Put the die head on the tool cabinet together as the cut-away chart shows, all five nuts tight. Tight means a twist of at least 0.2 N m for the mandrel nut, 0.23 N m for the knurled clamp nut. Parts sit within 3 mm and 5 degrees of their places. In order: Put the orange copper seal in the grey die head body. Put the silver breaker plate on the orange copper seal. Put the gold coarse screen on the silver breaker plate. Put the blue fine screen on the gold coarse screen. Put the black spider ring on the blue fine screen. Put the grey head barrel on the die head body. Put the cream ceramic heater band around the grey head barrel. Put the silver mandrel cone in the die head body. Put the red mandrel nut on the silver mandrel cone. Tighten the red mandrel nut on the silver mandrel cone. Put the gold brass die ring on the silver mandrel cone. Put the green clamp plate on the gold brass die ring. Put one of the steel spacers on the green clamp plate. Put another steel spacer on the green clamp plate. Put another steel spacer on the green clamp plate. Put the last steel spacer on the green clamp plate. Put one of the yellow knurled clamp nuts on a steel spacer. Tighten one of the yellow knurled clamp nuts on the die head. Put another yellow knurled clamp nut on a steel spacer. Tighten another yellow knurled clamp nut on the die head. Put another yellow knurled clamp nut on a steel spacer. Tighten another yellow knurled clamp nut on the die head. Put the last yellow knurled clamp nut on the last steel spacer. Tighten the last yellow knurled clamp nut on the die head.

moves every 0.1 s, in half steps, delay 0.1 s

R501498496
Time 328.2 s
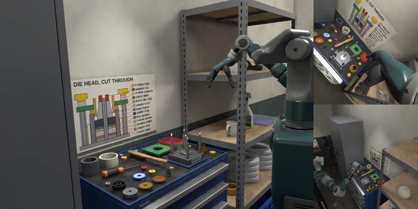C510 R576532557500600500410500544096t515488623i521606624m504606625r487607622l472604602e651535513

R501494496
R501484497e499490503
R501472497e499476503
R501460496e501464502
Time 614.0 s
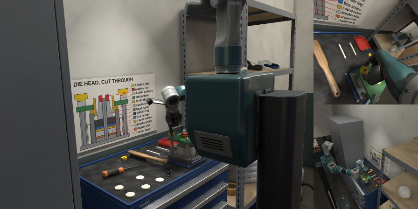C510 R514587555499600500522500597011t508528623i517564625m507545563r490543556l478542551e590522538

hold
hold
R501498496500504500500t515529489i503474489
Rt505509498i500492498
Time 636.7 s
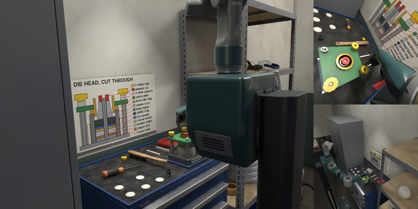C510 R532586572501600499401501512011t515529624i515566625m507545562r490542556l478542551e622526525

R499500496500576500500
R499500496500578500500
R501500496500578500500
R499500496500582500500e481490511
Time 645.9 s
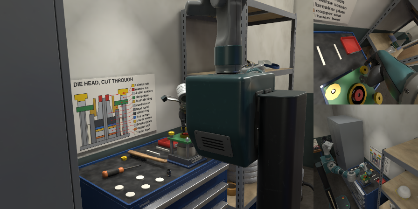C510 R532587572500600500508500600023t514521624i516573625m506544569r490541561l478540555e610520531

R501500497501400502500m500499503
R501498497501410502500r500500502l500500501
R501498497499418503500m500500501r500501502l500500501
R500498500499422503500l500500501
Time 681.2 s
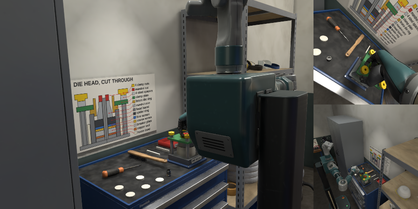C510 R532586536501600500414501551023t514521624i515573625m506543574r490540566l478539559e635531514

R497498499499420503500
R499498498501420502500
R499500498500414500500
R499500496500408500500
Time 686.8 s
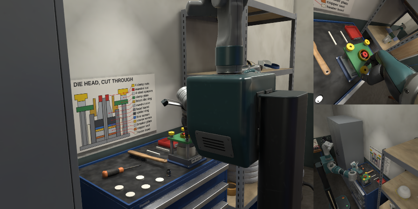C510 R532587537498600500535501593012t513528624i516565625m506545563r490543556l478542551e600519535

R499500496499610496500t507518495i502482494e428478512
R497500497499578498500t503507498i501492498e450474503
R499500496499536498500t499500500i501500500
R501498496497476499500t499498500i501500500
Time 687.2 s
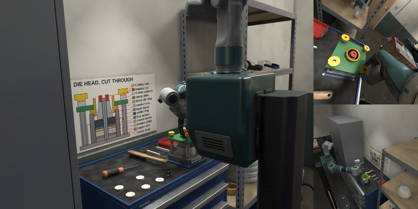C510 R532587537499600501588500547012t513528624i515566625m506545563r490543556l478542551e586515537

R501498496499424498500t499497500i501500500
R501498496499396498500t500497500i500501500e557498488
R501498496500390500500t500495500i500503500m500500501
R501498496500390500500t501495501i499505500m500499505r500499502l500500503
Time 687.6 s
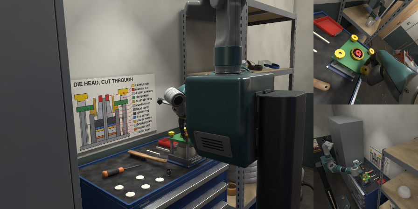C510 R532587537500600500553501585017t512525624i516569626m506545563r490543556l478542551e596515535

R501498496502390499500t502496501i499504500m500500506r500498506l501498505
R501498497502390499500m500500506r500498504l501497506
R501498497500390500500m500500506r500498506l500499503
R501498497501396502500t501500500m500499505r500499505l500500502
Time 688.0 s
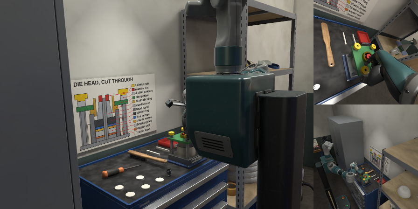C510 R532587537501600499477501597024t514520625i515573626m506544570r490541561l479540556e621524525

R499498498501404502500l500500502
R499500498501410502500
R500500500501414502500m500500501r500500501
R503498501499416503500l501500501
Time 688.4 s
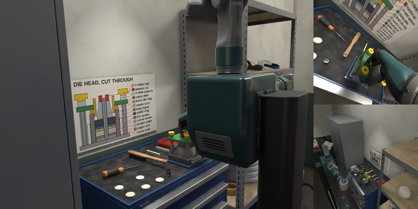C510 R532586536501600500420500560023t515520625i515574626m506543574r490540565l478540558e634531515

R502498499498418501500
R500500500498420501500l500499501
R497500499498418501500
R497498499499412503500
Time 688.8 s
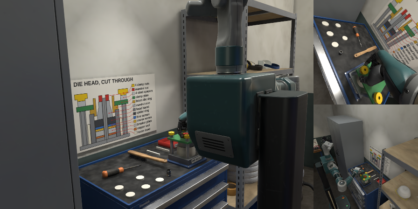C510 R532587537501600500401501513023t515520624i515574626m506543574r490540566l479539559e634531515

R499500496501406502500
R499500496500400500500
R499498496500394500500
R499496498500390500500e413470553
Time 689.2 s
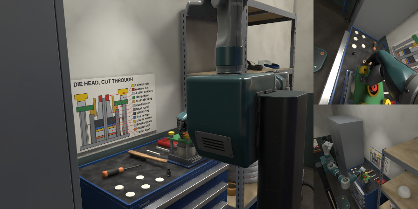C510 R532587537500600500414500449023t515520624i515574626m506543574r490540566l478539560e625527522

R501498496500390500500
R501498496502390499500e405474543
R502500495502388499500
R501500496501388497500e410482529
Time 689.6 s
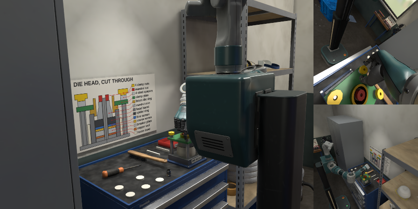C510 R532586537499600500486500401023t515520624i515574626m506543574r490540566l478539560e603520534

R501500497501388497500e412480522
R501498497501388497500e420474514
R501498497501390497500t500502500i500498500
R501498497502418499500t500505500i500494500
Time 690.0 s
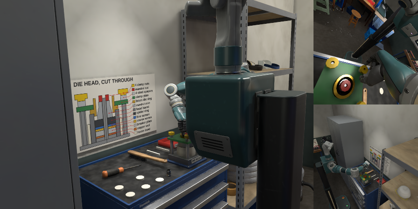C510 R532586537499600499553500415023t515520624i515574626m506543574r490540566l478539560e590517537

R501500497502458499500t500505500
R504500499502486499500t500505500i500494500
R502500499t500505500i500499500
R499500498t500504500
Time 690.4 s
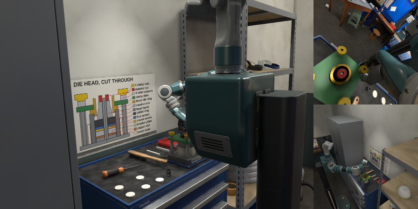C510 R532586537499600499581500442015t515526625i515568626m506543574r490540566l478539560e585516538

R499500496502500499500t501505499i501492498
Rt501512496i502483495m500500497r500500497l501501498
Rt502518494i503477493
R499498498500532500500t502519494i503478493m500500497r500500497l501501497e510498498
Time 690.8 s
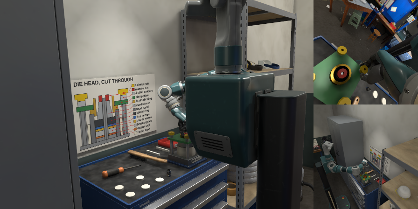C510 R532587537500600500582500442013t515528624i515568625m507543573r490540565l478539559e585516538

R499498498500576500500m500500497r500500497
R499498498500602500500t503520494i504478493m500500497r500500497l501500498
R501498497500610500500t503521493i504477492m500500497r500500497l500500498e568516488
R501500497500612500500m500500497r500500497l500500498
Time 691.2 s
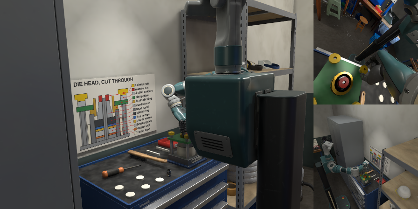C510 R532587537500600500549500413012t514528624i515566625m507543569r490540561l479540556e591517537

R499500498501612502500m500500497l500500498e587514475
R501498497501612502500m500500497r500501497l500501498
R501498497500612500500
R501498497500612500500m500501498l500501498
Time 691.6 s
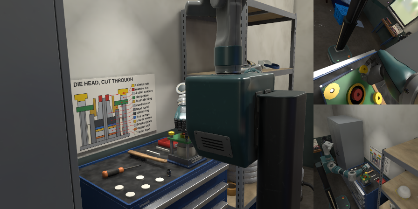C510 R532587537500600500472500404011t514528624i515566625m507543565r490540558l479540553e608520532

R501498496501612502500
R501498496501608502500t505521493m500501498r499501499l500501499
R500498494501602502500
R500500494501596502500
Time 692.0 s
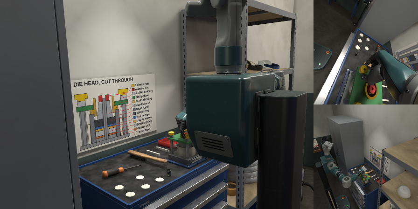C510 R532587537501600500408501460012t514528624i515566625m507545563r490541556l478542551e629528519

R500498494501590502500r500502499
R500498494501586502500
R499500492500584500500e517514481
R497500492500582500500
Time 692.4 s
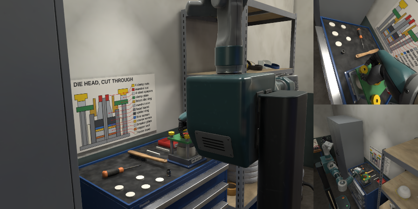C510 R532587537500600500401500516012t514528624i515566625m507545562r490543556l478542551e635531514

R497500492500582500500
R497500492500586500500
R497500492502592499500e455476540
R495500493502598499500e431466555
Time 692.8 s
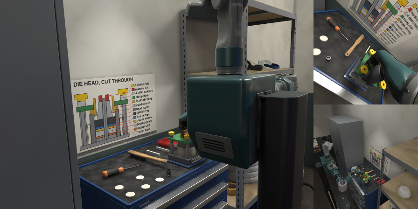C510 R533587537500600499433501575012t513528624i515566625m507545562r490543556l478542551e630529519

R495500493500604500500e405460567
R494498496500610500500e384460568
R494498496501612497500
R494498496501612497500e379470547
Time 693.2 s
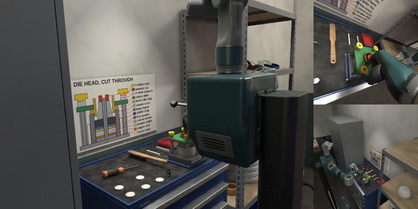C510 R533587537499600499503501600012t513528624i515565625m507545562r490543556l478542551e608521532

R495498498502612499500t507521493i503479493
R495498498502612499500e415488523
R496498499499610498500i503480494e426476512
R496498499499584498500t503510498i501490498e451470505
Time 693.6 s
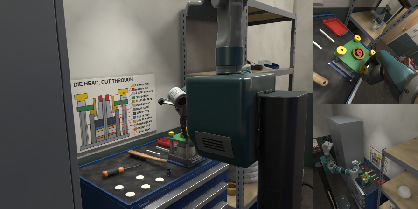C510 R533587536499600500574500568012t513529624i515566625m507545562r490543556l478542551e588517537

R496498499500546500500t499500500i500499500
R497498499501490502500t499498500i500500499
R497500499500434500500t501498500i500500499e535494496
R499498498500400500500t501498500i500500499
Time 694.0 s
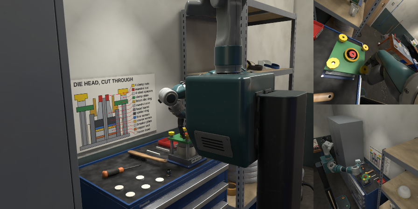C510 R532587537500600500587500549014t511527624i514569626m507545562r490543555l478542551e586515537

R501498496500390500500t501497500i500502500
R502498495501390502500t501494500i500505500m500499505r500499502l500500502e603512473
R502500495501390502500t502495500m500498507r500498506l501498505e618534461
R501498496503388501500m500499509r500498504l501497504
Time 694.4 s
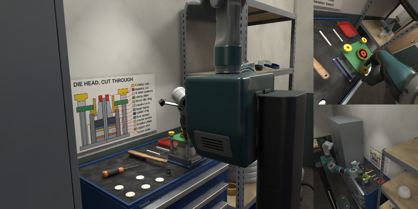C510 R532587537500600499521501598020t513522624i515572625m507544565r490542557l478542552e607518532

R501498496503388501500t502499501r500497504l501498504
R499496496501394502500m499501504r500498504l500500503
R499498496501402502500
R497498499501408502500m500500502l500500502
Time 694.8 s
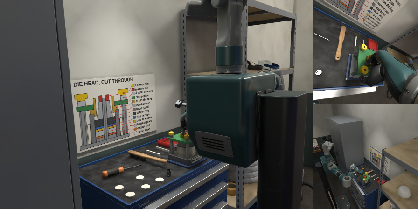C510 R532587537501600499454501589023t515520625i515573625m507543572r490539562l479539557e625526522

R499500498501412502500r500501502
R500500500499416503500m500500501
R500500500499418503500
R499498498499420503500
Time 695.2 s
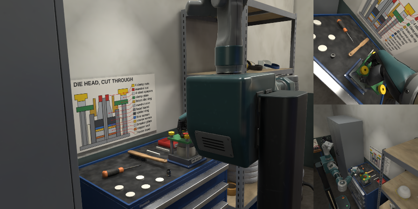C510 R532587537501600500410501543023t515520625i515574625m506543574r490540565l478539559e635531514

R499498498499418503500l501500501
R499498498500414500500
R499498498500408500500
R499498496500400500500
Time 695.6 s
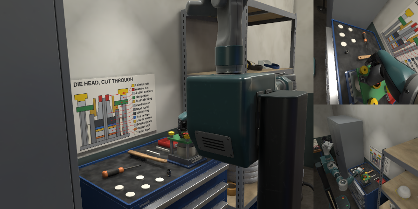C510 R532587537501600500403501477023t515520625i515574625m506543574r490540566l479539560e629528519

R499498496501394502500
R499500496500390500500e419468551
R501500496500390500500
R501498496500390500500
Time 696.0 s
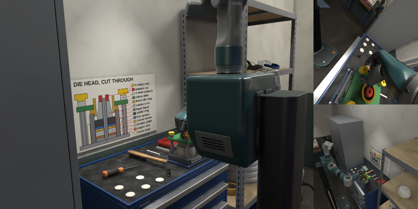C510 R532587537500600500445500416023t515520625i515574625m506543574r490540566l479539560e613523530

R501498496499388498500e405478537
R501498496501388497500
R499498496501388497500e415482523
R501500497502390499500e421476516
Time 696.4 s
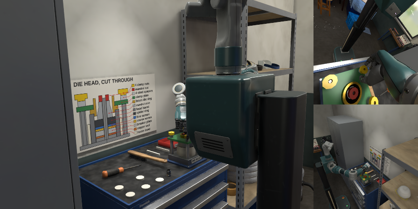C510 R532586537499600500522500402023t515520625i515574625m506543574r490540566l479539560e595519536

R501500497502390499500
R501500497502410499500t500506500i500496501
R503500497501448497500i500490501
R503500497501480497500t500506499
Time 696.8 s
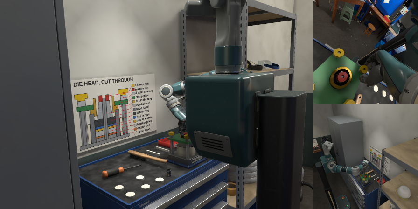C510 R532587537499600499579500439019t515523625i515572626m506543574r490540566l479539560e585516538

R501498497502496499500t500505500
Rt500505499i501494498l500500499
Rt501512497i502487496m500500497r500500498l500500497
Rt502518494i504481493r500500497
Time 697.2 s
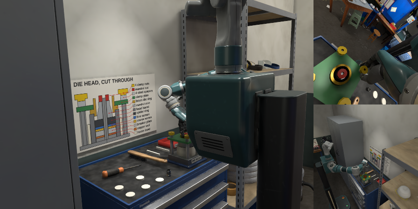C510 R532586537500600500582500442013t515527625i515567626m506543574r490540566l479539560e585516538

R499498498502524499500t501516495i503482494m500500497r500500497l501500497
R501498497502566499500t502517494i503480493m500500497r500500497l501500498e526504497
R501498497500598500500t502521493i503476491m500500497r500500497l501500498
R501498497501610502500t504523492i504475490m500500497r500500497l500500498e566514489
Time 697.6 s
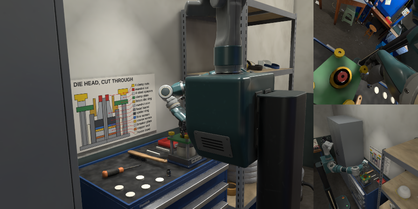C510 R532587537500600500568500427011t514529624i516566625m506543570r490540562l479540556e587517537

R501498496501612502500t504524492m500500497r500500497l500500498
R501498496501612502500m500500497l500500498e585512475
R501500496498612501500i502475490m500500497r500501498l500501498
R501498496498612501500t506525491m500500497
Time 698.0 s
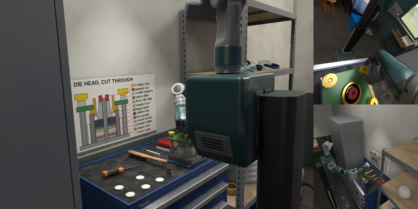C510 R532587537500600501496501400011t513529624i518565625m506544566r490540559l479540553e602519534

R501498496501612502500
R499500496501612502500t507525491i503476491m500501498r499501499l500501499
R499500496501610502500
R501498496501604502500t506523492i502477492m500501499r500501499l500501499
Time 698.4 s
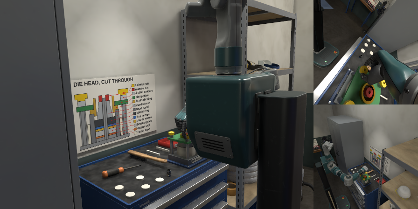C510 R532587537500600500419500441011t514529624i518565625m506544563r490541557l478541552e625527522

R500498494501596502500t506524492i501476491r500501499
R500500494501590502500
R498500494500586500500t506523492i502478492r500502499
R498500494500582500500t506522493i500479492
